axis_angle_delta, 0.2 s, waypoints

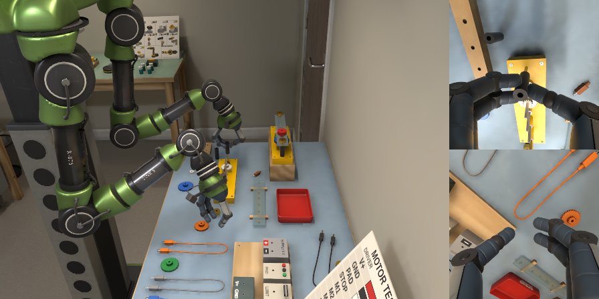R 373 -163 116, 0 -1 -100, -77 64 -1, 24, tips 0 -21 146, 12 20 146, -12 20 146. L 375 285 89, -10 1 -100, 98 -18 -10, 5, tips 0 11 129, 12 -11 130, -12 -11 131. Base. Camera 499 -1005 851, -9 85 -51, 100 7 -5

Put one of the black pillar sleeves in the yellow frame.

right position: 0.0 0.0 0.0; gripper: 2.4; thumb: 0.0 0.0 0.0; index: 0.0 0.0 0.0; middle: 0.0 0.1 0.0
left position: -0.1 0.1 -0.8; gripper: 0.0; thumb: 0.0 -0.3 -0.1; index: 0.0 0.3 -0.2; middle: 0.0 0.4 -0.3
base: 0.0 0.0 0.0
